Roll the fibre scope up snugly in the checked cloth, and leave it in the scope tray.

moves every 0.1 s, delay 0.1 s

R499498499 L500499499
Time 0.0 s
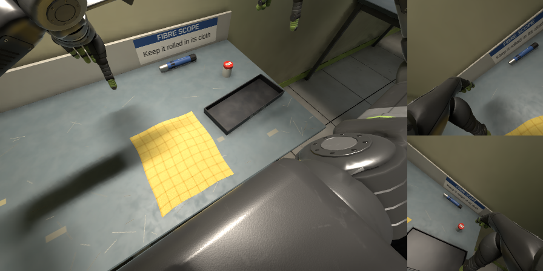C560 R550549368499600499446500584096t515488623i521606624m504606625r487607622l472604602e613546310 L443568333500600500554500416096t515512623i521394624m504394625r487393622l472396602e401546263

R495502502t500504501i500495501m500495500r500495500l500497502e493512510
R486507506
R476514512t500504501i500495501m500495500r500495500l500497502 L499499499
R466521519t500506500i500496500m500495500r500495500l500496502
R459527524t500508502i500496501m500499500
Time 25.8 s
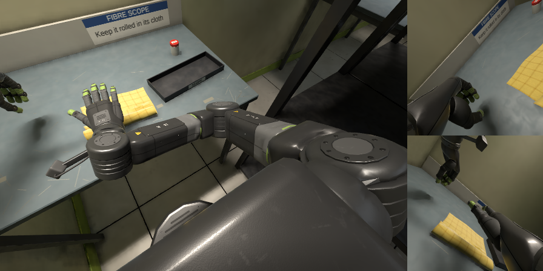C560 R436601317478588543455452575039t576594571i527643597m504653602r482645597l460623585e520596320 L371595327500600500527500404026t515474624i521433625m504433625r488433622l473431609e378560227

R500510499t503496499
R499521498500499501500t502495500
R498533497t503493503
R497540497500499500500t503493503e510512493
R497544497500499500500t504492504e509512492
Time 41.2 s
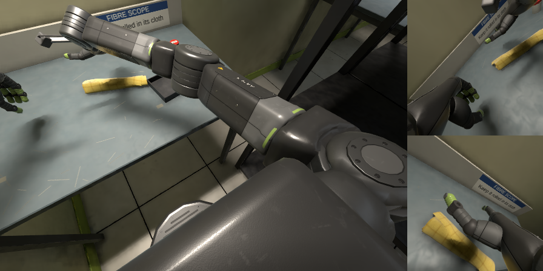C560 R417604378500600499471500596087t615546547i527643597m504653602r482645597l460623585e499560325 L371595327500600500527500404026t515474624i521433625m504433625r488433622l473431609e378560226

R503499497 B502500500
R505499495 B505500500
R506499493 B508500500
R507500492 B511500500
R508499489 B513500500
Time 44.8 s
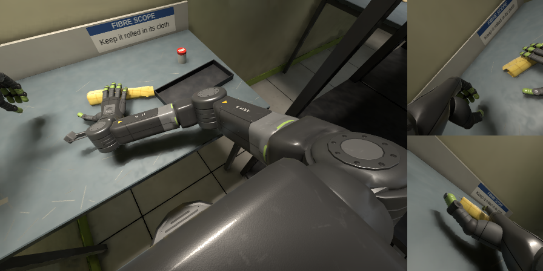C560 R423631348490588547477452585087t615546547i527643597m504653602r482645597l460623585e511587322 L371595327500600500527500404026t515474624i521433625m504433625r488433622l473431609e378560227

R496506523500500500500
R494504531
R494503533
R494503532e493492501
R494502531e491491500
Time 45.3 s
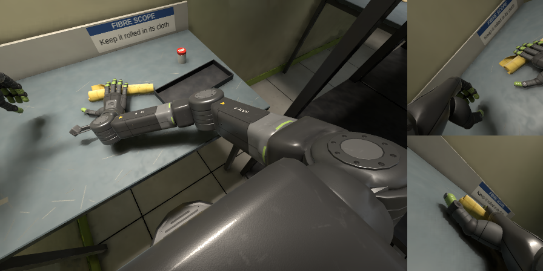C560 R420633359490587549477451584088t615546547i527644596m504654602r482645597l460624583e509587321 L371596328500600500527500404026t515474624i521433625m504433625r488433622l473431609e378560227

R494502531
R495501529
R497495520
R500487509
R502478498
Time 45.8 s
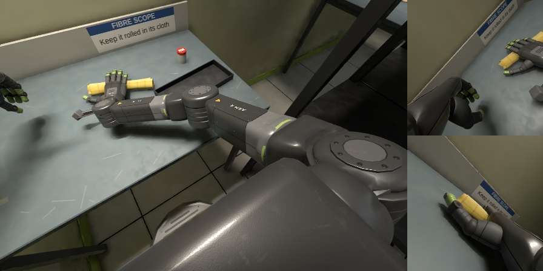C560 R417633372490587548477451584087t615546547i527644596m504653602r482645597l460623585e505583320 L371595327500600500527500404026t515474624i521433625m504433625r488433622l473431609e378560227

R504473492
R506470490499500500500e508488512
R507468492497500499500
R508470499491500498500
R508475504485501497500
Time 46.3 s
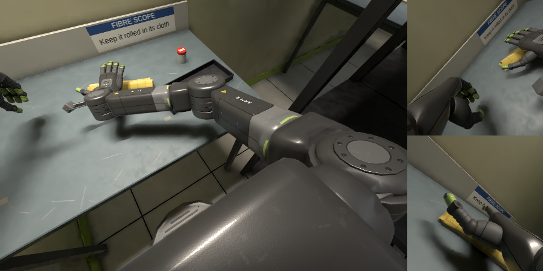C560 R419621369490588546476453585087t615546547i527643597m504653602r482645597l460623585e509578325 L371595327500600500527500404026t515474624i521433625m504433625r488433622l473431609e378560227

R508478509482501497500
R508478510482501497500
R510479512482500497500
R510479512482500497500
R509481511483501497500
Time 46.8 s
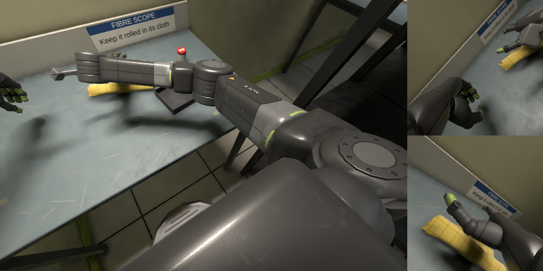C560 R422610372496598520475480595087t615546547i527643597m504653602r482645597l460623585e511570329 L371595327500600500527500404026t515474624i521433625m504433625r488433622l473431609e378560226

R507483509485501497500
R504490505491500498500
R503495502
hold
R502498500
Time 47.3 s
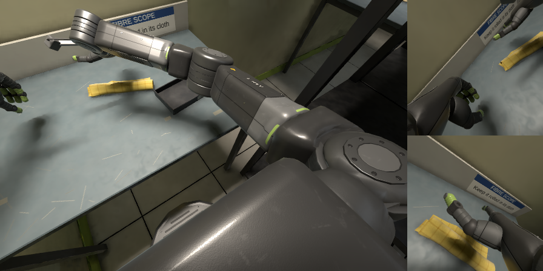C560 R425605375500600499475501597087t615546547i527643597m504653602r482645597l460623585e508564330 L371595327500600500527500404026t515474624i521433625m504433625r488433622l473431609e378560226

hold
R500503497503500501500
R499510491507501502500
R498519485511501502500e505514499
R497525481514501502500
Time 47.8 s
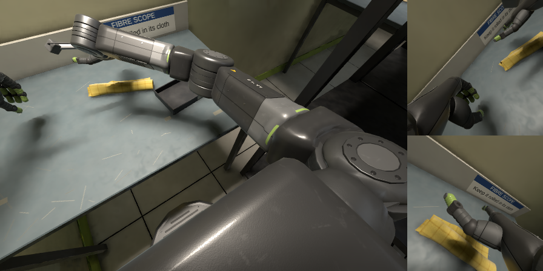C560 R425606374499600504476496597087t615546547i527643597m504653602r482645597l460623585e509566330 L371595327500600500527500404026t515474624i521433625m504433625r488433622l473431609e378560226

R495529478516501502500
R495530477517501503500
R495530477517500503500
R496531477517500503500
R496528479515501503500
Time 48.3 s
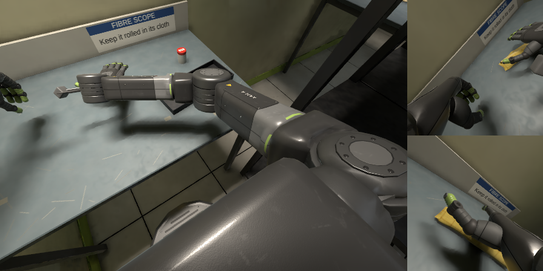C560 R422620365495595531478469593087t615546547i527643597m504653602r482645597l460623585e510577327 L371595327500600500527500404026t515474624i521433625m504433625r488433622l473431609e378560226

R496522482513501502500
R498517489509500501500
R500517494504500501500e495506492
R500513506
R497507520
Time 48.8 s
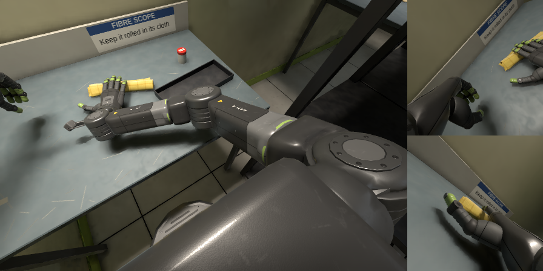C560 R420632358492587548480451585087t615546547i527643596m504653602r482645597l460623584e507585320 L371595327500600500527500404026t515474624i521433625m504433625r488433622l473431609e379560227

R495505532
R494504537
R494504537
R494503537
R494504534
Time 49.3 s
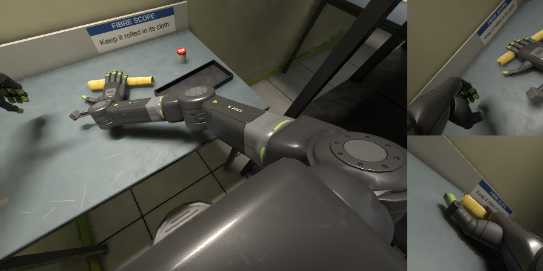C560 R417633373492587549480451585088t615546547i527644595m504654601r482645597l460623584e502583318 L371596328500600500527500404026t515474624i521433625m504433625r488433622l473431609e378560227

R495502529
R497503525
R499501521
R501494513
R503487504
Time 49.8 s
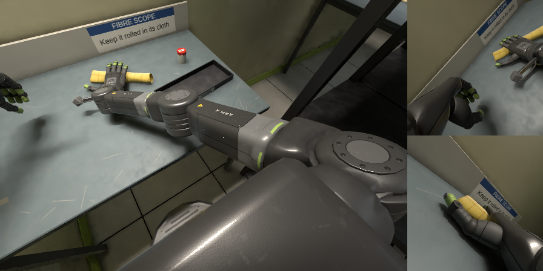C560 R413634387492587548480451585088t615546547i527644595m504653602r482645597l460623585e491578310 L371596328500600500527500404026t515474624i521433625m504433625r488433622l473431609e378560227

R504478496
R505473491e522494526
R506468489499500500500
R507467491496500499500
R508470497490500498500
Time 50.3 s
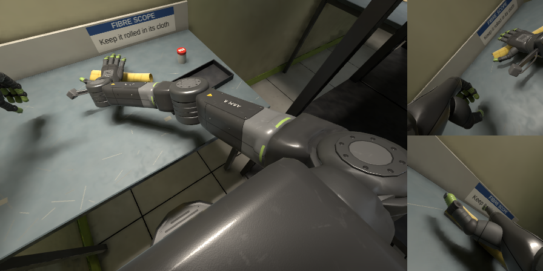C560 R414624385492587548480452585087t615546547i527643597m504653602r482645597l460623585e499576319 L371595327500600500527500404026t515474624i521433625m504433625r488433622l473431609e378560226

R509475503485501498500
R510478507482501497500
R510478508481501497500
R510478508481500498500
R510479508482500498500
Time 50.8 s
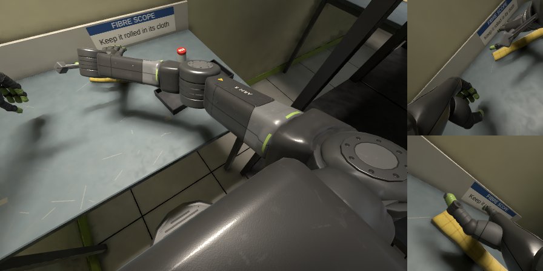C560 R419612385496597525480474594087t615546547i527643597m504653602r482645597l460623585e502568325 L371595327500600500527500404026t515474624i521433625m504433625r488433622l473431609e378560226

R510481507483500498500
R508483506486501498500
R506489503492501499500e489481495
R503494500497500500500e495490498
R503498500
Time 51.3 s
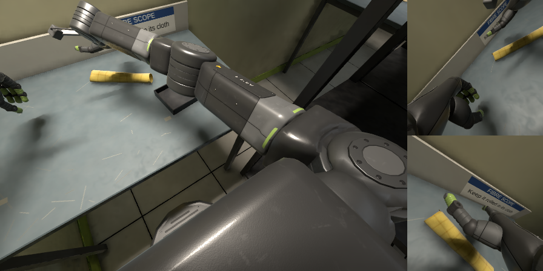C560 R422605387499600500480500598087t615546547i527643597m504653602r482645597l460623585e497557324 L371595327500600500527500404026t515474624i521433625m504433625r488433622l473431609e378560226

hold
hold
hold
R502499499
R503499499
hold
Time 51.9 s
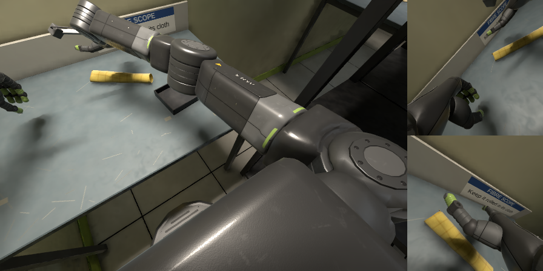C560 R422604388499600500480500598087t615546547i527643597m504653602r482645597l460623585e498557324 L371596327500600500527500404026t515474624i521433625m504433625r488433622l473431609e378560226

hold
hold
Rt500501499i500500501
Rt500490513i499495507m500497503r500498503
Rt488471540i498483517m501487512r501473519l500493507
Rt463458558i498473521m502469519r504423517l506457520
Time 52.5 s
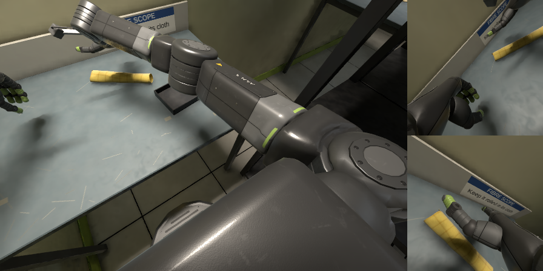C560 R422605388499600500480500598091t615540556i527640601m504651604r482643600l460622585e498557325 L371596327500600500527500404026t515474624i521433625m504433625r488433622l473431609e378560226

Rt432458556i498474517m502464518r507404478l516424500
Rt414470535i499483510m501469510r506432449l517432469
Ri499489506r503476456l504463458
Rt467495502l506492477
Rt491499500r500500495l503501493
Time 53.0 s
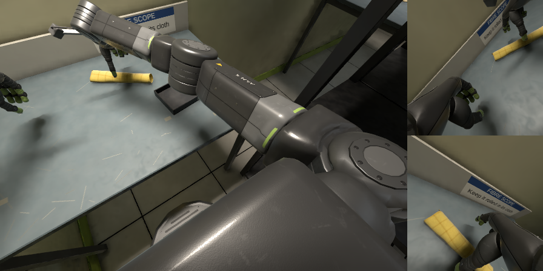C560 R422604388499600500480500598096t520488623i524608623m506607625r490540569l476539565e498557325 L371596327500600500527500404026t515474624i521433625m504433625r488433622l473431609e378560226

R502501499501502500500t498509501i500496501m500496500r500500498l502501496
R501508498505508500500t500512502i500493501m500491500e496501496
R501517497508513501500t500514501i500489500m500489500e492503494
R501524497508512501500m500489500e489508490
R501527498505509501500i500496498m500488500e486511486
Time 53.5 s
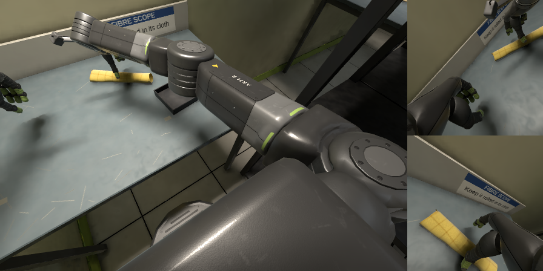C560 R422609387499600507491493599079t515500625i523593627m506596625r490540566l478539559e497557324 L371595327500600500527500404026t515474624i521433625m504433625r488433622l473431609e378560226

R502525498i500494499m500488500e487511487
R502518499501502500500t500502498i500489500m500488500e491508490
Rt500508500i500488500m500488500e495504494
R502502499t500511500i500488500m500488500
Rt500511500i500488500m500487500
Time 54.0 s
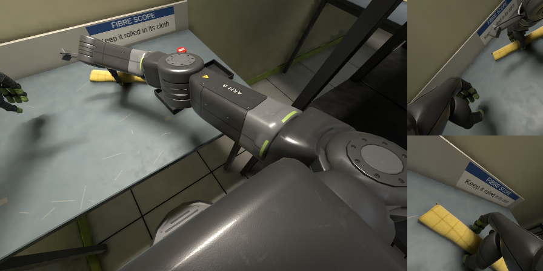C560 R422618387499599510497490599054t515509625i523579625m506577626r490540566l478539559e493561319 L372595327500600500527500404026t515474624i521433625m504433625r488433622l473431609e379560226

Rt500510500i500488500m500493500
Rt500510500i500495500m500494500
Rt500511500i500495500
Rt500503499m500497499
Rt501512497i499490498m500491497r500501498l501500498
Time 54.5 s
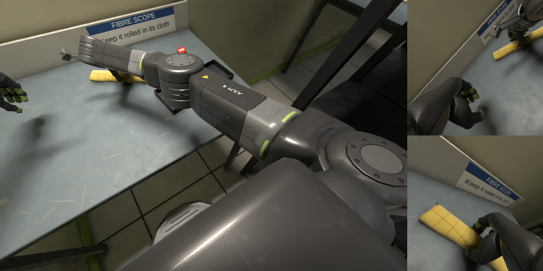C560 R422618387499599510497490599031t515521625i524568626m506567626r490540566l478539559e493562319 L371595327500600500527500404026t515474624i521433625m504433625r488433622l473431609e378560226

Rt502521494i499486496m500487495r500500497
Rt502524494i499486496m499487495r500500497l501500497
Rr500500497
Rr500500497l501500498
Rr500500497l500500498
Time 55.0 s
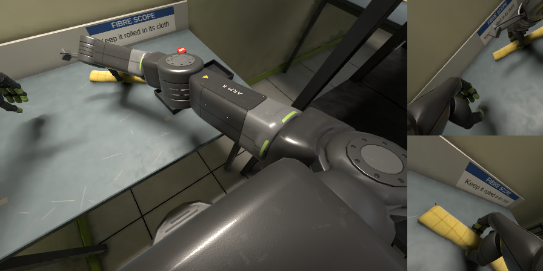C560 R422618387499599510497490599030t515520625i524565625m506564625r490540562l479539556e493562319 L371595327500600500527500404026t515474624i521433625m504433625r488433622l473431609e378560226

Rr500500497l500500498
Rr500501497l500500498
Rr500501497l500501498
Rl500501498
Rr500501498
Rt502526493l500501499
Rr500502499
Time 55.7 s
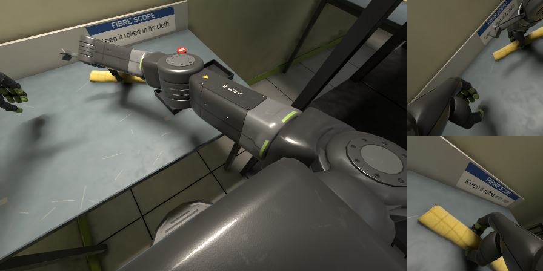C560 R422618387499599510497490599030t515519625i524564625m506563625r490541556l478541551e493562319 L371595327500600500527500404026t515474624i521433625m504433625r488433622l473431609e378560226

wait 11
Rm500488496
hold
hold
R502488499i498487496
R502477499
R503466499
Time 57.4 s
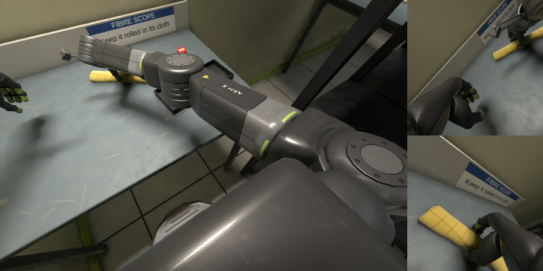C560 R422617387500599510497490599030t515519625i525564625m507563626r490543556l478541551e493561320 L371595327500600500527500404026t515474624i521433625m504433625r488433622l473431609e379560226

R507463499t502525494i497488497
R517466501499496500500m499489496
R529472505498491500500t502524494
R543484508498487500500t501523495i499489497e560498536
R550492509497485500500t501522495m499490496e566500531
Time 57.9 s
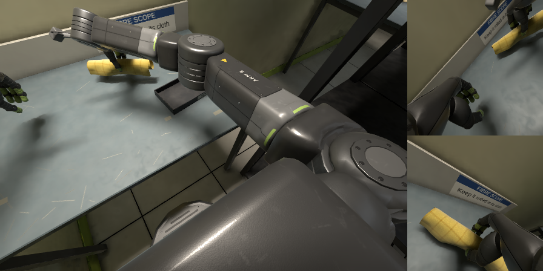C560 R428602388499600510492490599030t515519625i523564626m506563626r490543556l478541551e506556330 L372595327500600500527500404026t515474624i521433625m504433625r488433622l473431609e379560226

R554498509497484499500t501521496i499490497m500491497e566503524
R554499508497484499500t501520496e564504517
R554499508497484499500t501519496i498491497e563503511
R553498508497484499500e559502506
R553498509497483499500t501518497i499492498m499492497e556500502
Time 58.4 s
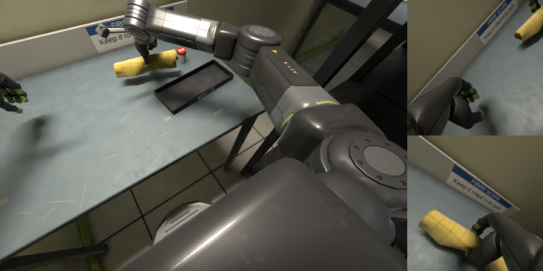C560 R453601392499600506466494594030t515519625i524564626m507563626r490543556l478541551e538557341 L371595327500600500527500404026t515474624i521433625m504433625r488433622l473431609e378560226

R553499508497484500500e553499499
R553499509497484500500
R551499508497484499500t501517497
R543498506498487499500t501516497
R532498504499490500500t501515497i499493498m500493498
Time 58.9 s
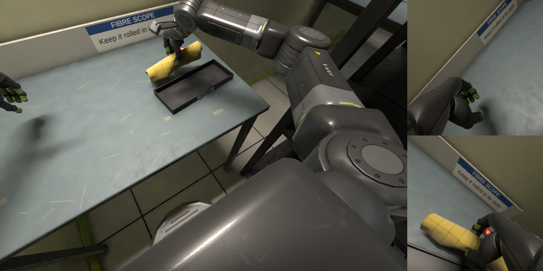C560 R478601397499600501441499581030t515519625i524564626m507563626r490543556l478541551e564557340 L371595327500600500527500404026t515474624i521433625m504433625r488433622l473431609e378560226

R518498501
R506498500499498500500
hold
hold
hold
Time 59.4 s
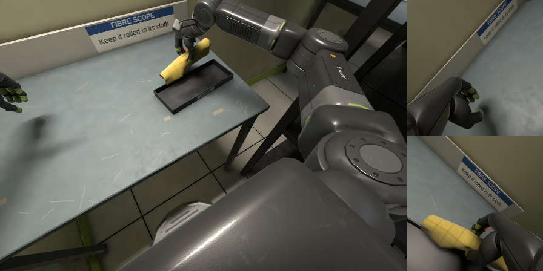C560 R487601398499600499434500575030t515519625i524564626m507563626r490543556l478541551e571557339 L371595327500600500527500404026t515474624i521433625m504433625r488433622l473431609e378560226

hold
hold
R499497499m499493497
hold
R499498499
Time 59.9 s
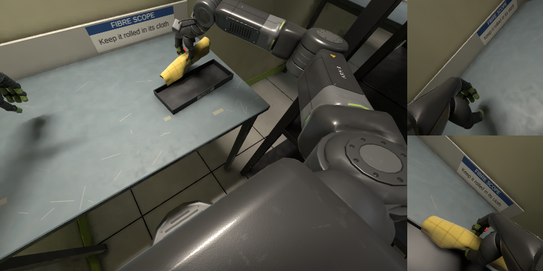C560 R487601398499600499434500575030t515519625i524564626m507563626r490543556l478541551e571557339 L371595327500600500527500404026t515474624i521433625m504433625r488433622l473431609e378560226

Rt501516497
Rt501517497i499492498m499492497
hold
hold
hold
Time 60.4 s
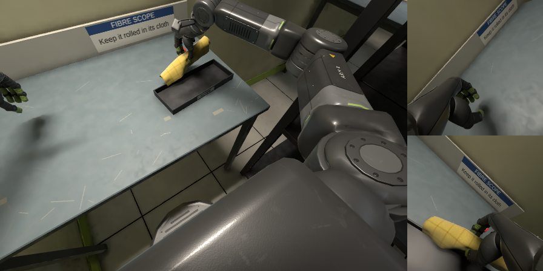C560 R487601398499600499434500575030t515519625i524563626m506563626r490543556l478541551e570557339 L371595327500600500527500404026t515474624i521433625m504433625r488433622l473431609e378560226

hold
Rt501516497i498493498m500493498
B499500500
B498500500
Rt501515497 B496500500
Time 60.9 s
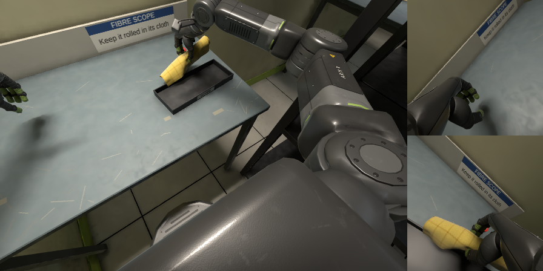C560 R487601398500600499434500575030t515519625i524564626m506563626r490543556l478541551e571557339 L371595327500600500527500404026t515474624i521433625m504433625r488433622l473431609e378560226

B494500500
B493500500
B492500500
B492500500
Rt500516497 B491500500
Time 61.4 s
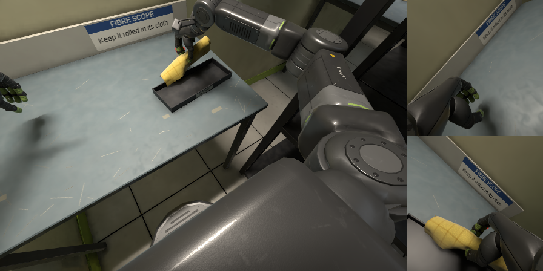C560 R487601398499600499434500575030t516519625i523564626m506563626r490543556l478541551e571557339 L371595327500600500527500404026t515474624i521433625m504433625r488433622l473431609e378560226

B490500500
B489500500
B489500500
B489500500
B490500500
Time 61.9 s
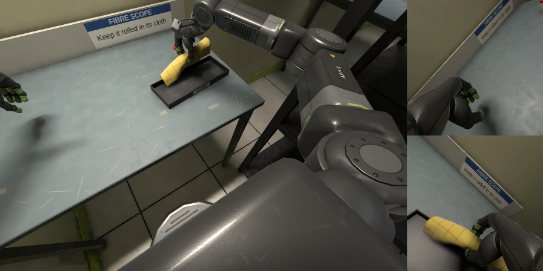C560 R487601398499600499434500575030t516519625i523564626m506563627r490543556l478541551e571557339 L371595327500600500527500404026t515474624i521433625m504433625r488433622l473431609e378560226

B490500500
B491500500
B491500500
B492500500
B494500500
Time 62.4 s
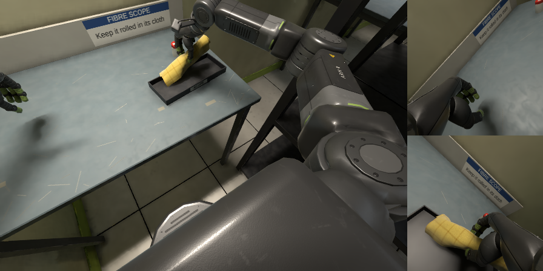C560 R487601398500600499434500575030t515519625i523564626m506563627r490543556l478541551e570557339 L371595327500600500527500404026t515474624i521433625m504433625r488433622l473431609e378560226

B495500500
B496500500
hold
B499500500
B497500500
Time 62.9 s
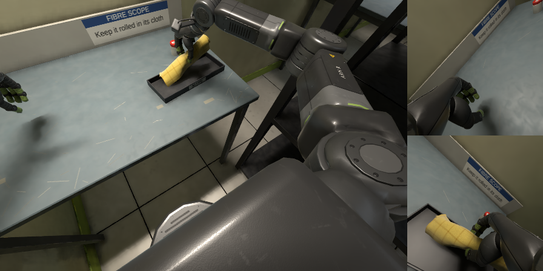C560 R487601398499600499434500575030t515519625i523564626m506563627r490543556l478541551e570557339 L371595327500600500527500404026t515474624i521433625m504433625r488433622l473431609e378560226

B495500500
hold
hold
hold
hold
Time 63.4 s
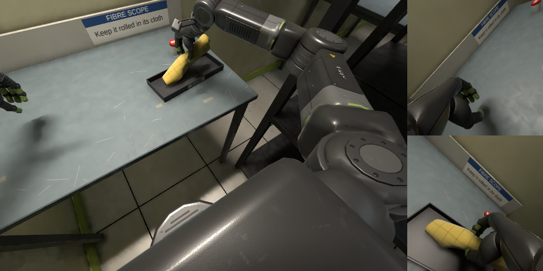C560 R487601398499600499434500575029t515519625i523564626m506563627r490543556l478541551e570557339 L371595327500600500527500404026t515474624i521433625m504433625r488433622l473431609e378560227

Rt500515498
hold
hold
Rt500514497i500493498
Rt500513497i500494498m500494497
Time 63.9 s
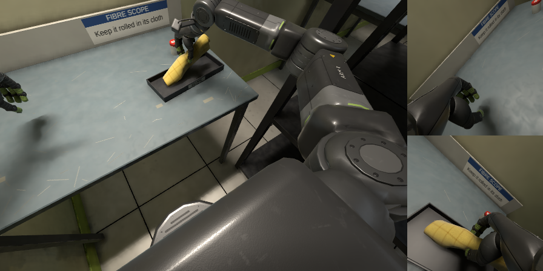C560 R487601398499600499434500575029t515519625i523563626m506563627r490543556l478541551e571557339 L371595327500600500527500404026t515474624i521433625m504433625r488433622l473431609e378560226

Rt500512498r499500501l501500501
Rr500499502
Rt501516497i499493498m499492497r500500501
Rt501519497i499492498m499491497
Rt501520496i498491497r500501499l500500499
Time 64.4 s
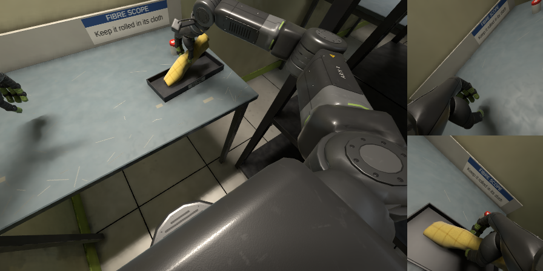C560 R487601398500600499434500575029t515519625i524563626m507563626r490542558l479541552e571557339 L371595327500600500527500404026t515474624i521433625m504433625r488433622l473431609e378560226

hold
Rt501518497i499492498
Rt501517497r499500499
Rt501516497m499492497
Rt501515497i499493498
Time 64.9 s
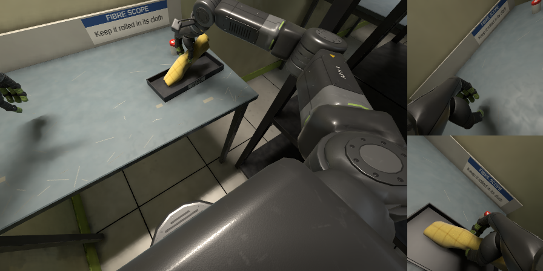C560 R487601398500600499434500575029t514519625i524563626m507563626r490543556l478541551e571557339 L371595327500600500527500404026t515474624i521433625m504433625r488433622l473431609e378560226

Rt501514497i499494498m500493497
Rt501513498
Rt501512498m500493498r500500501l500500501
Rt501515497
Rt501516497i499493498m499492497
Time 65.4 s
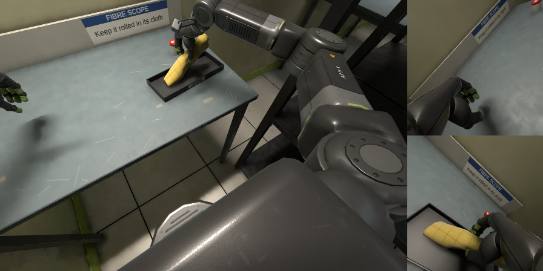C560 R487601398499600499434500575029t515519625i524563626m507563626r489543556l478541551e571557339 L371595327500600500527500404026t515474624i521433625m504433625r488433622l473431609e378560226

Rr500500499l501500499
hold
hold
hold
hold
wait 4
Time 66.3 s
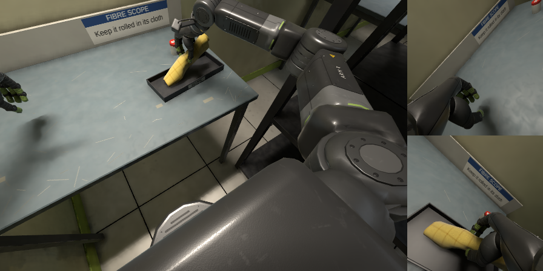C560 R487601398499600499434500575029t515519625i524563626m506563626r490542556l478541551e571557339 L371595327500600500527500404026t515474624i521433625m504433625r488433622l473431609e378560226

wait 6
R501506500
R501515501500501500500
R502521502
R502520501
R503517499
R505515496
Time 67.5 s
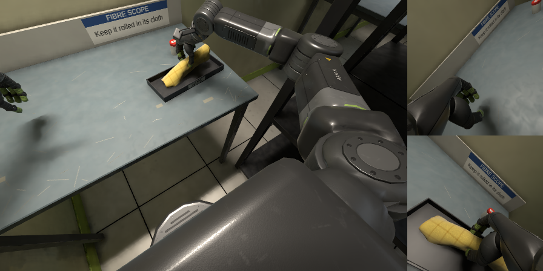C560 R487608399499600499435500576029t515519625i524563626m506563626r490542556l478541551e570560339 L371595327500600500527500404026t515474624i521433625m504433625r488433622l473431609e378560226

R506512494
R507510491
R507508490
R507507491
R505505494
